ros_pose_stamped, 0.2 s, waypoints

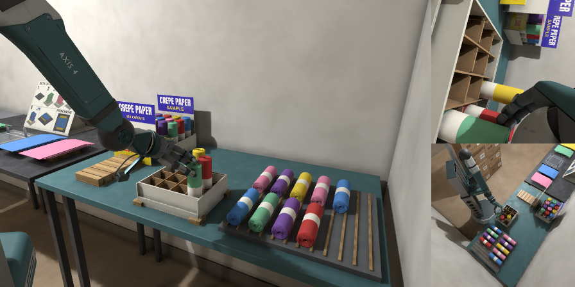R 235 -467 130, -27 -75 -60, 94 -34 0, 45, tips 15 16 124, 21 76 126, 4 77 126. Base. Camera -407 -233 432, 85 -41 -32, -43 -90 0
pose: {position: {x: 0.2354, y: -0.4668, z: 0.1299}, orientation: {x: 0.734, y: 0.513, z: -0.364, w: 0.256}}
gripper: {position: 0.0452}
thumb: {thumb_x: 0.0150, thumb_y: 0.0165, thumb_z: 0.1244}
index: {index_x: 0.0208, index_y: 0.0764, index_z: 0.1255}
middle: {middle_x: 0.0044, middle_y: 0.0769, middle_z: 0.1255}
base: {forward: 0.0000, left: 0.0000, turn_left: 0.000}

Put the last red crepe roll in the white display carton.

pose: {position: {x: 0.2354, y: -0.4668, z: 0.1438}, orientation: {x: 0.735, y: 0.512, z: -0.365, w: 0.255}}
gripper: {position: 0.0453}
thumb: {thumb_x: 0.0144, thumb_y: 0.0160, thumb_z: 0.1244}
index: {index_x: 0.0207, index_y: 0.0765, index_z: 0.1250}
middle: {middle_x: 0.0045, middle_y: 0.0773, middle_z: 0.1255}
